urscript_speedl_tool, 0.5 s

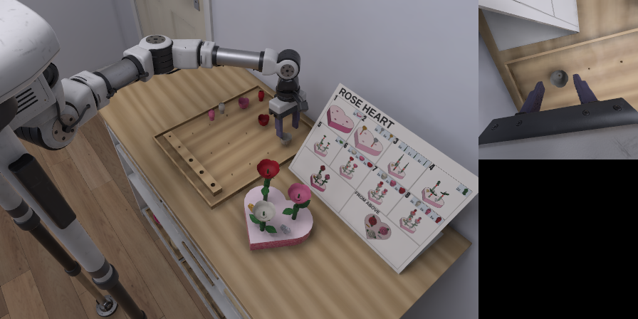R 152 785 798, 8 99 -12, -80 0 -60, 57. Base. Camera 858, 0 76 65, 100 0 0

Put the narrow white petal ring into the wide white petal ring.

speedl(in_tool([0.000, 0.002, 0.031, 0.00, 0.00, 0.00]), a=5)
rq_move(123)
set_base([0.000, 0.000, 0.000])
